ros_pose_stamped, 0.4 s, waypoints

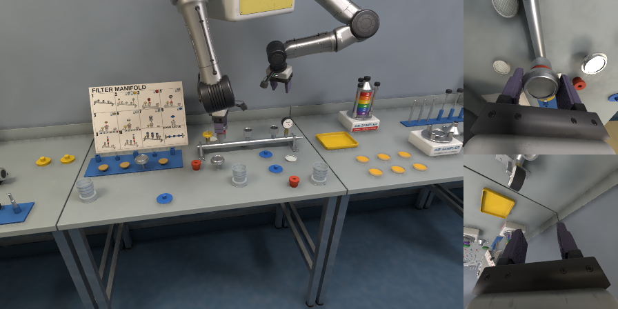R -10 -209 280, 9 -41 -91, 98 21 0, 53. L 118 35 130, 0 0 -100, -58 82 0, 57. Base. Camera -786 846 732, 61 -59 -52, -70 -71 -1
right_pose: {position: {x: -0.0097, y: -0.2093, z: 0.2798}, orientation: {x: 0.614, y: 0.759, z: -0.136, w: 0.168}}
right_gripper: {position: 0.0534}
left_pose: {position: {x: 0.1182, y: 0.0354, z: 0.1301}, orientation: {x: -0.302, y: 0.953, z: -0.002, w: 0.000}}
left_gripper: {position: 0.0569}
base: {forward: 0.0000, left: 0.0000, turn_left: 0.000}

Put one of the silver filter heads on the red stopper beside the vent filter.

right_pose: {position: {x: -0.0098, y: -0.2093, z: 0.2796}, orientation: {x: 0.614, y: 0.759, z: -0.136, w: 0.168}}
left_pose: {position: {x: 0.1182, y: 0.0362, z: 0.1326}, orientation: {x: -0.303, y: 0.953, z: -0.002, w: 0.000}}
left_gripper: {position: 0.0471}
base: {forward: 0.0000, left: -0.0001, turn_left: 0.000}
